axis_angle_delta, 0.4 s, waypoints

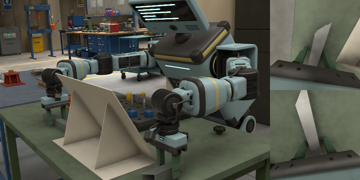R 709 -216 14, 0 0 -100, 100 4 0, 52. L 630 466 15, 0 0 -100, 4 -100 0, 51. Base. Camera 1195 1158 465, -54 -81 -22, -83 56 -5

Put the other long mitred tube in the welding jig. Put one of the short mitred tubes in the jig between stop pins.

right position: 0.0 0.0 0.0; gripper: 1.2
left position: -0.1 -0.1 0.0; rotation: -0.13 0.15 0.98 0.2; gripper: 1.1
base: 0.0 0.0 0.0
